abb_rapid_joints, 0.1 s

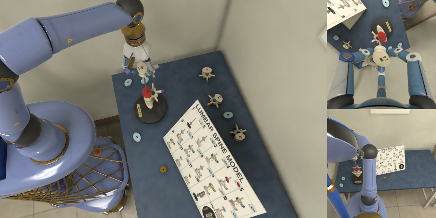R joints 21 18 46 95 -14 72 -93, 478 123 349, 1 1 -100, -52 86 0, 39, tips 0 -29 146, 22 12 145, -25 15 146. Torso joints 512. Base. Camera 457 -347 1001, 8 41 -91, 97 -25 -3
MoveAbsJ [20.9,18.1,46.3,95.2,-13.7,71.7,-93.1], vmax, fine, tool0;
g_MoveTo 39.1;
Set_thumb [0.0,-28.6,146.0];
Set_index [21.6,12.5,145.1];
Set_middle [-25.3,14.5,146.3];
Set_torso [511.6];
Set_base [0.0,0.0,0.0];

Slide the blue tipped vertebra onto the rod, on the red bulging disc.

MoveAbsJ [22.1,18.7,48.1,96.8,-15.2,70.0,-92.3], vmax, fine, tool0;
g_MoveTo 24.3;
Set_thumb [0.0,-20.6,143.0];
Set_index [20.6,11.5,145.1];
Set_middle [-17.3,5.5,142.4];
